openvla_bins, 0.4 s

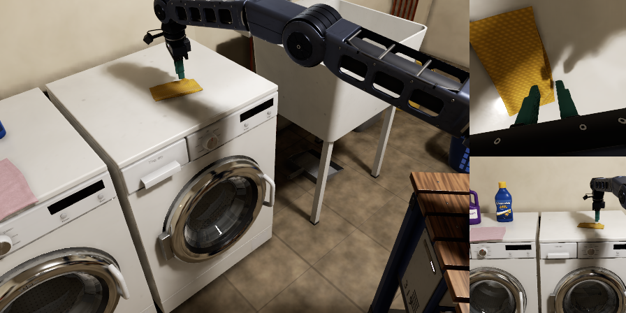R -187 -286 1325, 3 73 69, -36 -63 69, 26. Camera 1532, -4 -76 -65

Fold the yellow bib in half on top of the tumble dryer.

129 136 135 129 127 130 61
